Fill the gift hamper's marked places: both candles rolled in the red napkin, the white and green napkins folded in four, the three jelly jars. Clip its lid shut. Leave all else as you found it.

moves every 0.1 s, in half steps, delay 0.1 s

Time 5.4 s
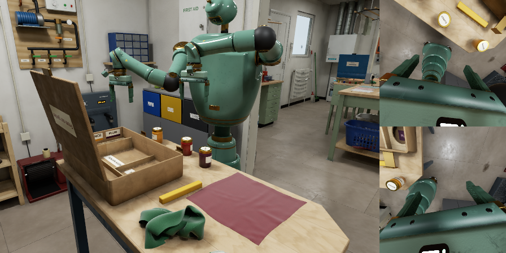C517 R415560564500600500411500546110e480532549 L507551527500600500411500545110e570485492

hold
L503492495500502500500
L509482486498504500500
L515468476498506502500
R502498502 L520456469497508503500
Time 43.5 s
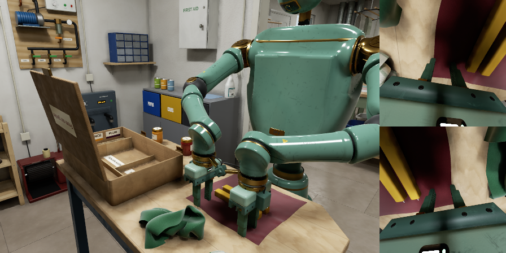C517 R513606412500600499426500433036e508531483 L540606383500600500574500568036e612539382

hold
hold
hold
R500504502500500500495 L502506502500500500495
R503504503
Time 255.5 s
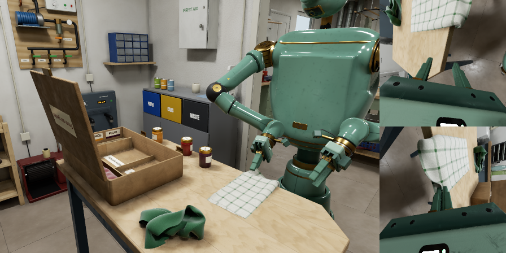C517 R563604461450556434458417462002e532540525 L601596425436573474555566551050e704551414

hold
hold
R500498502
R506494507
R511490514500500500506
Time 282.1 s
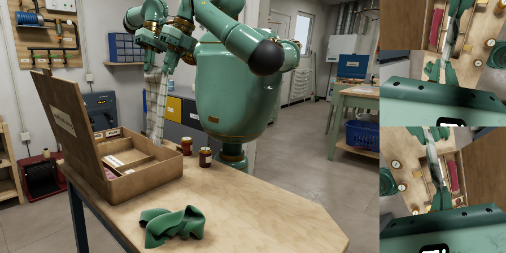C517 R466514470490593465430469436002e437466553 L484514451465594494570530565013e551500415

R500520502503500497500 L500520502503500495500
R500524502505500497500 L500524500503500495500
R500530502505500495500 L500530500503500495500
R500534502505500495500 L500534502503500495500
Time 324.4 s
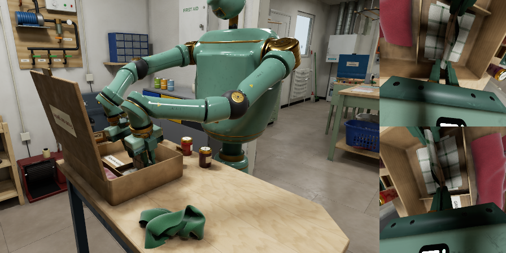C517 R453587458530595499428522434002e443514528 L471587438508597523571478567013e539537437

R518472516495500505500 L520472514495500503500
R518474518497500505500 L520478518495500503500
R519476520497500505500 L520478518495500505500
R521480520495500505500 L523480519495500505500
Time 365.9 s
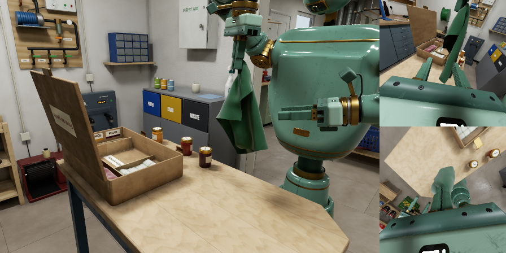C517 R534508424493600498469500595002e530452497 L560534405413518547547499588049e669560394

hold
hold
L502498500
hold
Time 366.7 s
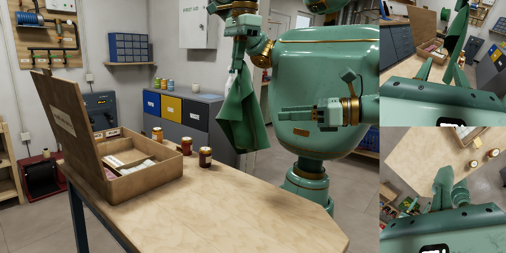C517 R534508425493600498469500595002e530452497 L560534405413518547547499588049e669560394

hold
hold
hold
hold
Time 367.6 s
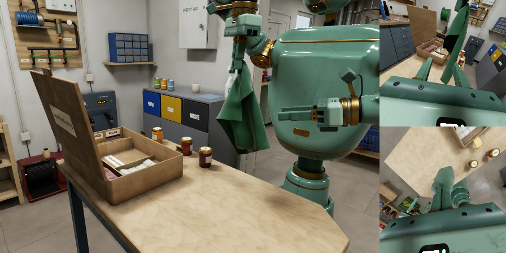C517 R534508425493600498469500595002e530452497 L560534405413518547547499588049e669560394

hold
hold
hold
hold
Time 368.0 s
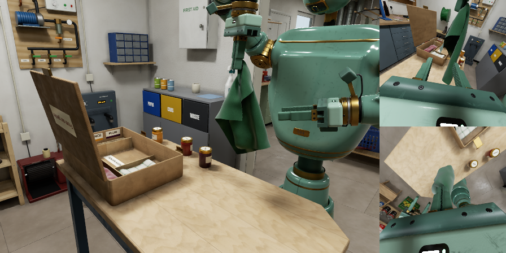C517 R534508425493600498469500595002e530452497 L560534405413518547547499588049e669560394

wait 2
L491502506500500500480
L482504510500498500500
L471506515500496500500
L465508518500496500500
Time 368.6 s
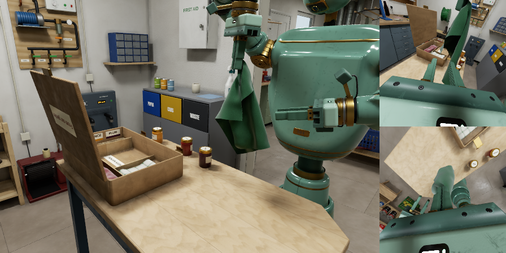C517 R534508425493600498469500595002e530452497 L556535407413518546546499589029e666561395

L461508519500496502500
L463508519500494502500
L471508515
L478504511
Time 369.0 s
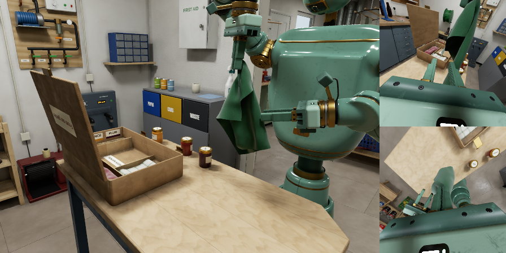C517 R533508425493600498469500595002e530452497 L549537410411517543544499590029e661562398

L489502507500498500500
L497500503
hold
hold
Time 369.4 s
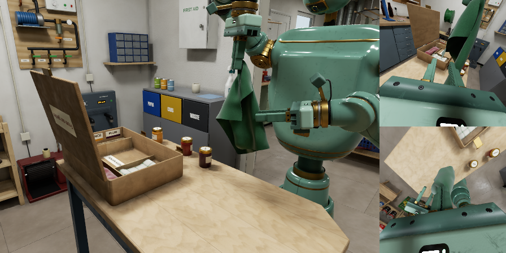C517 R534508425493600498469500595002e530452497 L547537411411517542543499590029e659563399

hold
hold
hold
hold
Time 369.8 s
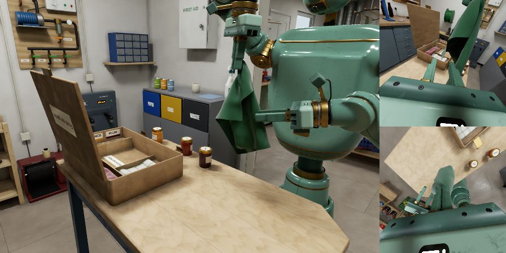C517 R534508425493600498469500595002e530452497 L547537411411517542543499590029e659563399

hold
L493498506500500500503
L484498512500500500496
L475496518
L469498519
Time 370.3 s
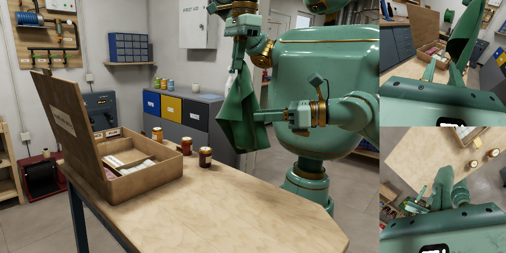C517 R534508425493600498469500595002e530452497 L545537412411517542543499590032e657563399

L466500520e463504517
L466502520
L469504519
L474504514
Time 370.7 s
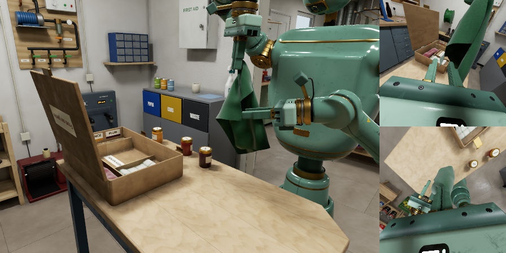C517 R534508425493600498469500595002e530452497 L538537416411517542543499590025e650564402

L483502508
L491500504
hold
hold
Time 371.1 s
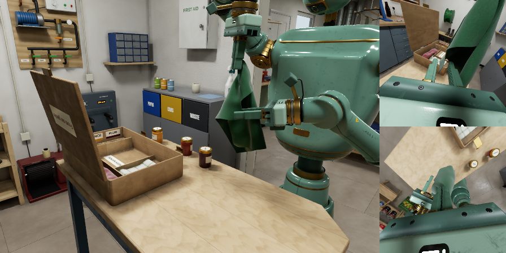C517 R534508425493600498469500595002e530452497 L534538418411517542543499590025e646564404

L502500502500500500484
hold
hold
L500498500
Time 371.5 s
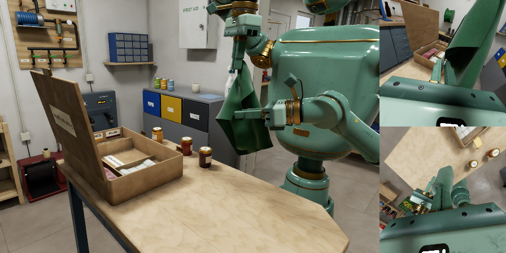C517 R534508425493600498469500595002e530452497 L534538418411517542543499590009e646564404

L500498500500500500491
hold
hold
hold
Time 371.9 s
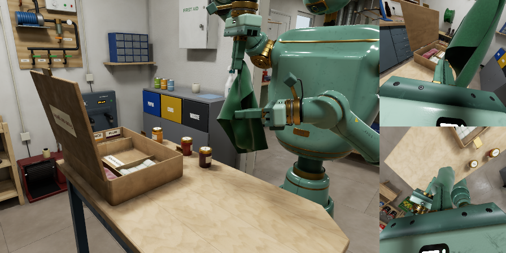C517 R534508425493600498469500595002e530452497 L534538418411517542543499590002e646564404

hold
hold
hold
hold
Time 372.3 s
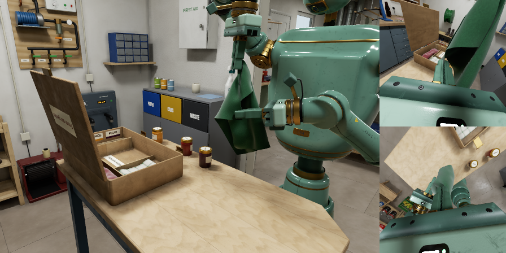C517 R534508425493600498469500595002e530452497 L534538418411517542543499590002e646564404

hold
hold
hold
hold
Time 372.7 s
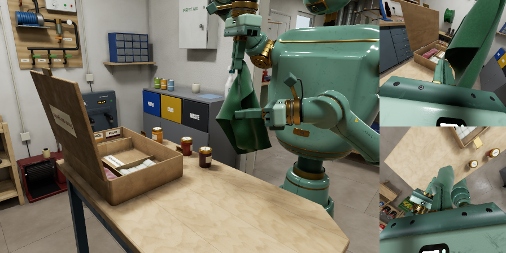C517 R534508425493600498469500595002e530452497 L534538418411517542543499590002e646564404

hold
hold
hold
hold
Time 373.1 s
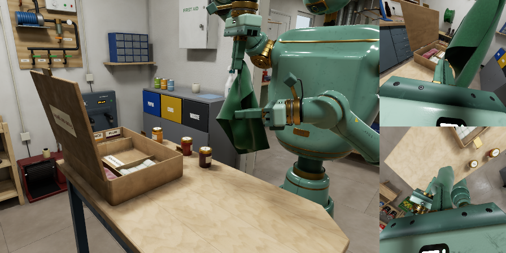C517 R534508425493600498469500595002e530452497 L534538418411517542543499590002e646564404

hold
hold
hold
hold
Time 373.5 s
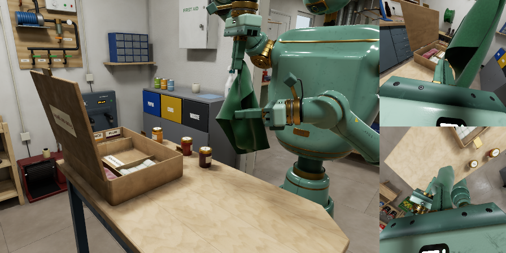C517 R534508425493600498469500595002e530452497 L534538418411517542543499590002e646564404

hold
hold
hold
hold
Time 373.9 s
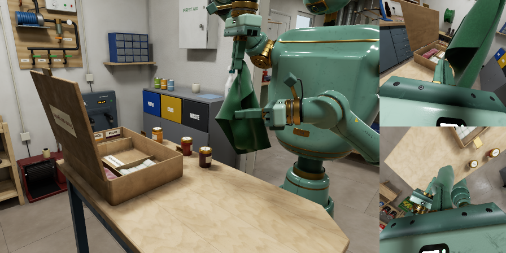C517 R534508425493600498469500595002e530452497 L534538418411517542543499590002e646564404

hold
hold
hold
hold
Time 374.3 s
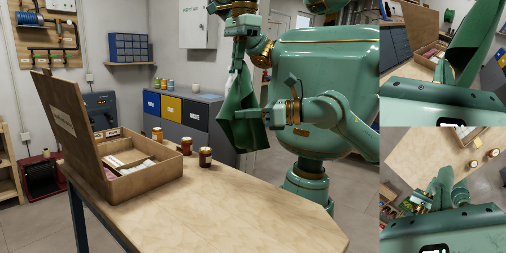C517 R534508425493600498469500595002e530452497 L534538418411517542543499590002e646564404

hold
hold
hold
R502500500498494502500 L505498497497500497500
R502502502497488505500 L510496492497502495500
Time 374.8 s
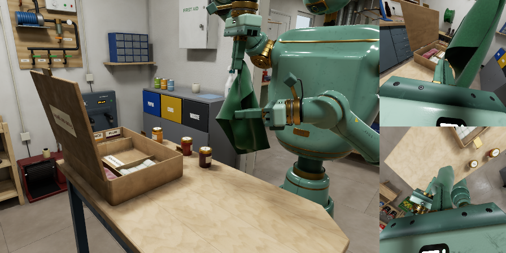C517 R533508425492600498468500595002e530452498 L534538418411518542543499590002e646563403

R502506502495482505500 L515492486494504493500
R502508502494476508500 L517490484494504491500
R500510502492472510500 L520488481493504487500
R502512502492468512500 L522486481493506485500
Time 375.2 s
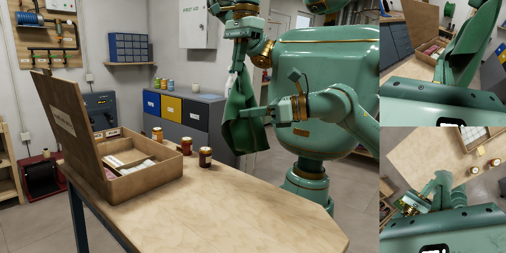C517 R534510425488599493455501589002e528453499 L537537415413524543545500589002e647561398

R503514503492468512500 L522484481493506485500
R503516503492466512500 L522482481493506485500
R500516502492466510500 L521482483491508486500
R502518502490466510500 L519480483490508484500
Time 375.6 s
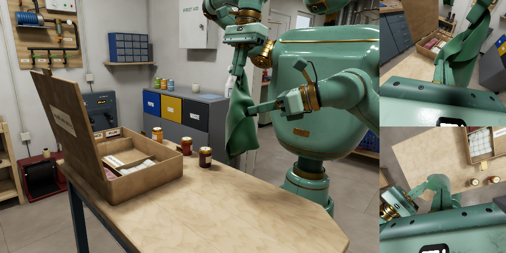C517 R534513425483597484435501576002e524456503 L542533411418535545548500588002e648554389

R502520502490468510500 L517480486490506484500
R502518502488466511500 L517480486490504484500
R504520501486466509500 L518478488490504482500e490456472
R504522501483468508500 L518476488489502480500
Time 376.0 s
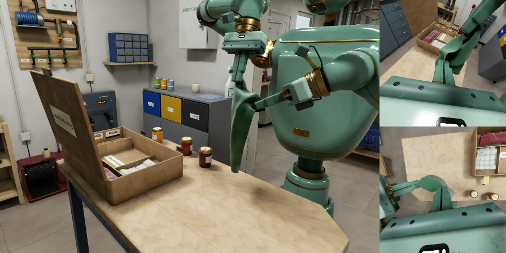C517 R534517425481594471418501558002e519461507 L546529408425548545552500586002e648544382

R504524501483468506500 L514474491487502480500
R504524501483468506500 L514472491488502482500
R504526499485468507500 L514470491488504482500
R506528499485468507500 L513470493487504480500
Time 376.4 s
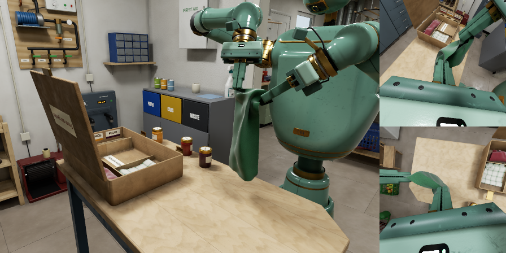C517 R535522425485589456407503537002e513470513 L549524405433561542553500585002e645533376

R506526499485470505500 L511472495490502482500
R504522499487474505500 L509476496491502486500
R502520502491480504500 L507478494492500490500
R500516502495486503500 L507482494494500491500
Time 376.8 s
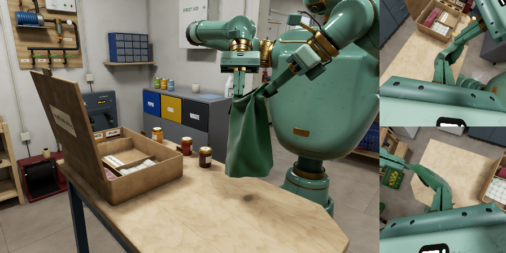C517 R537527424493582443401501515002e509481519 L551519405443573537555500584002e641520372

R499512504498494502500 L507486494
hold
hold
hold
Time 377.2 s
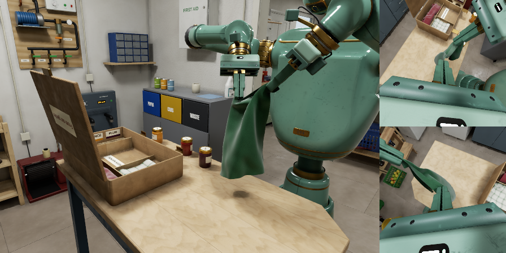C517 R537528424494581441401501512002e508483521 L551518404445575537555499584002e640518371

hold
hold
R500498502500500500500
hold
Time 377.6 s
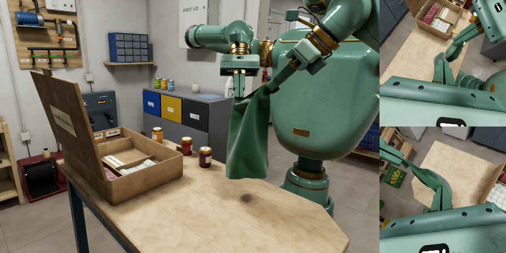C517 R537528423494581441401501512002e508483521 L551518404445575537555499584002e640518371

hold
R498504502
R500500500500500500500
R500498502
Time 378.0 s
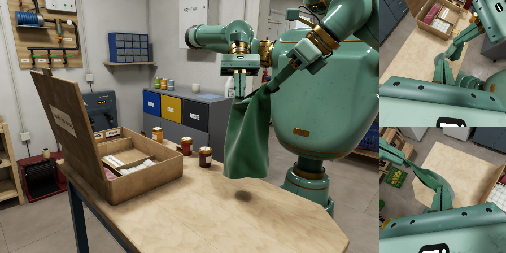C517 R537528423495580440401501511002e508483521 L551518404445575537555499584002e640517371

hold
hold
hold
R498502502502502500526
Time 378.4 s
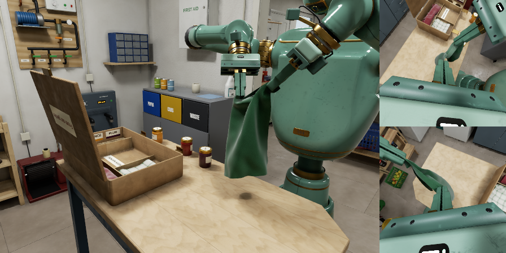C517 R537527423495580440401502511002e508483521 L551518404444575537554499584002e640517371

hold
hold
R500498500
R500498500500500502538
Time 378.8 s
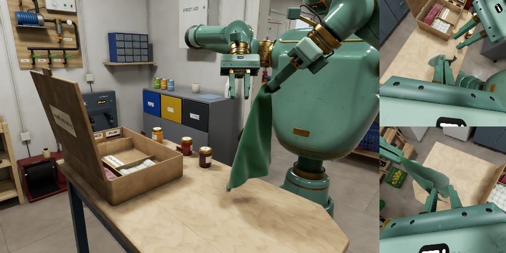C517 R537528423495580440401502511028e508483521 L552517404444574536554500584002e640517371

R495502507500498502500
R489508517500496502500
R485508524496492501500 L501498504498500498500
R486504528490490500500 L501496504493502497500
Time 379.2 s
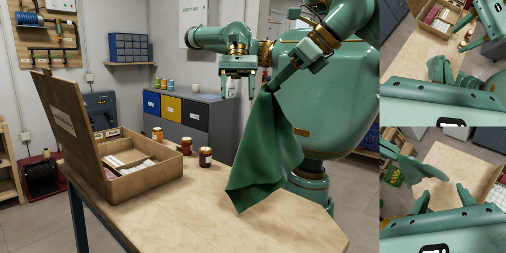C517 R536529425495580440400500509066e508484523 L552517404444574536554500584002e641517371

R485502532486486501500 L501492504489502498500
R485502534484484502500 L501490504487502497500
R485504532484482500500 L503488503487502495500
R484508530484482500500 L503486503485504495500
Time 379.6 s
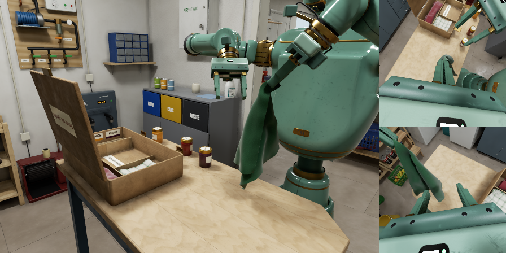C517 R532529432501573432400500499066e506490535 L552516404446578531555505583002e639514371

R485508526484482500500 L503486503483504496500
R488510519483482498500 L503486503482504494500
R489512517485480495500 L503486503482502494500
R489514515484480493500 L503486503483502496500
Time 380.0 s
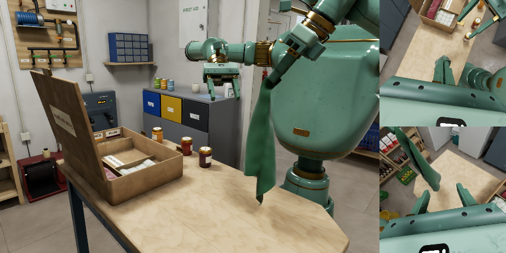C517 R529531437512565425401501485066e508496548 L552513405450584523558512581002e636508371

R489518513484480493500 L503486503483504496500
R489524513484480493500 L503484503482504494500
R490530512484480493500 L501486504482504494500
R489532513484480493500 L501486504481502496500
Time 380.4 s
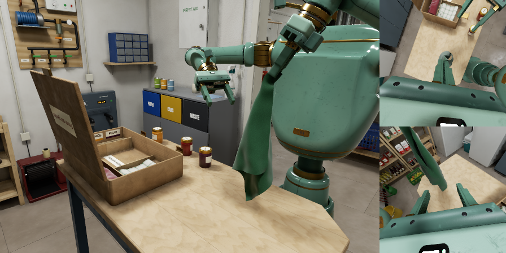C517 R527536439526555421404503471066e510502555 L552510406454588513560520577002e634501371

R490536512484480493500 L503486503481502496500
R492540510484480493500 L503486503482504494500
R494546510482480494500 L503486503482504494500
R494548508482480494500 L503486503483502496500
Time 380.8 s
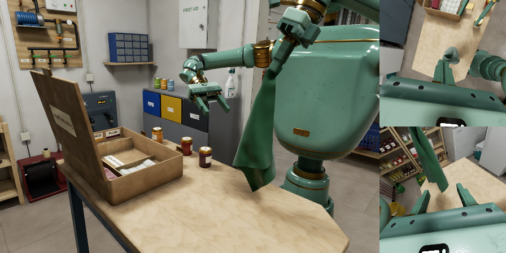C517 R525544441540544420410504457066e511510557 L553508406458591502563528573002e631494373

R495550507482480494500 L503488505483502496500
R497550507484482493500e513562485 L503486505483504496500
R499550504487484495500e516566482 L501488504485504495500
R499546504487484495500e516560478 L501488504487502495500
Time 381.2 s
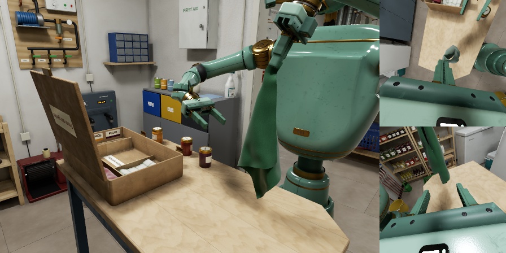C517 R523554443553532422417503445066e513522555 L553505407461592491565535567002e629487375

R500538502489488496500e514548478 L503492503489502496500
R500528500493492497500e511536483 L502494502491502498500
R502514500498494498500 L502496502
R502504500
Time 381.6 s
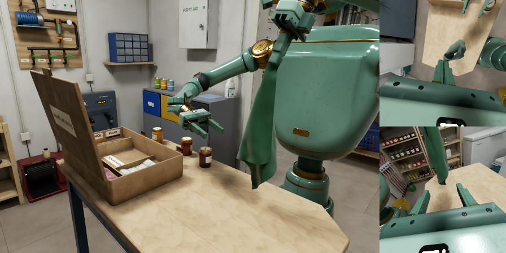C517 R523562443560526424422501438066e517532551 L553504407463592485567537564002e627483377

R500500500500500500500
hold
hold
hold
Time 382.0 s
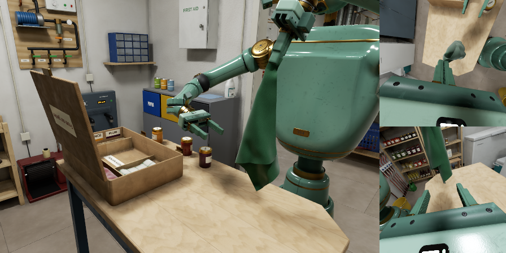C517 R523562443561525425422501437066e517533551 L553504407463592485567537564002e627483377

hold
hold
hold
hold
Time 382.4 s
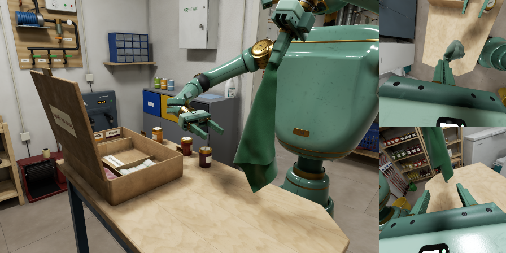C517 R523562443561525425422501437066e517533551 L553504407463592485567537564002e627483377

hold
hold
hold
hold
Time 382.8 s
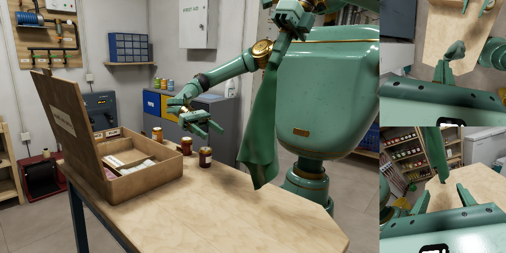C517 R523562443561525425422501437066e517533551 L553504407463592485567537564002e627483377

hold
hold
hold
hold
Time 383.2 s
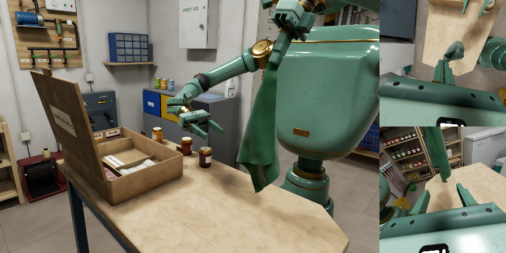C517 R523562443561525425422501437066e517533551 L553504407463592485567537564002e627483377

hold
hold
hold
hold
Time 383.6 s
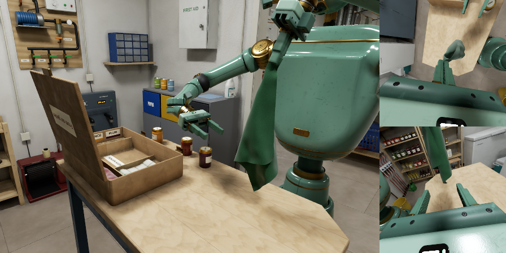C517 R523562443561525425422501437066e517533551 L553504407463592485567537564002e627483377

hold
hold
hold
hold
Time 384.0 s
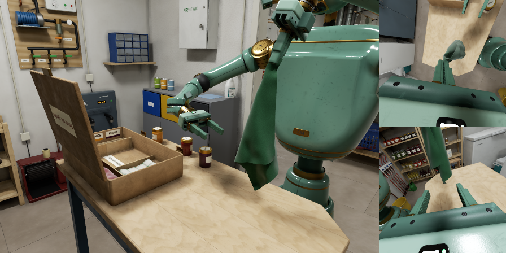C517 R523562443561525425422501437066e517533551 L553504407463592485567537564002e627483377

hold
hold
hold
hold
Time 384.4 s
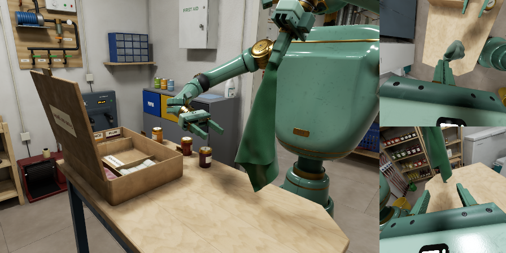C517 R523562443561525425422501437066e517533551 L553504407463592485567537564002e627483377

hold
hold
hold
hold
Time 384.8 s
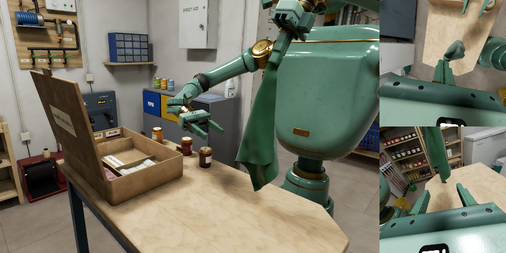C517 R523562443561525425422501437066e517533551 L553504407463592485567537564002e627483377

hold
L500498500500504500500
L500498500500510500500
L498500500500516500500
L496500501502522500500
L496498501502526500500e492530500
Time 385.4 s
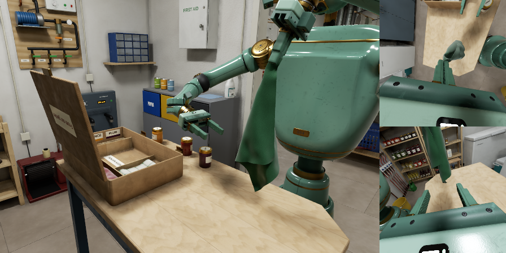C517 R523562443561525425422501437066e517533551 L553504407462592488571537559002e627484376

L496498501502530500500
L494500501502530500500
L494500501502530500500
L494500501502530502500
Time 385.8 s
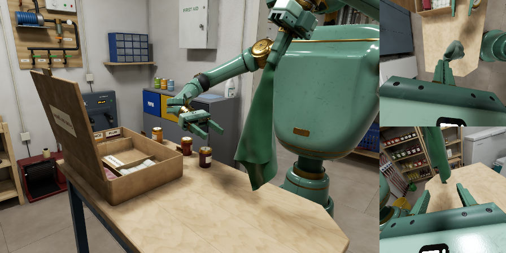C517 R523562443561525425422501437066e517533550 L552504407461592497582536544002e626490376

L496500501502530502500
L496500501502530500500
L496498501502530500500
L494498501502532500500
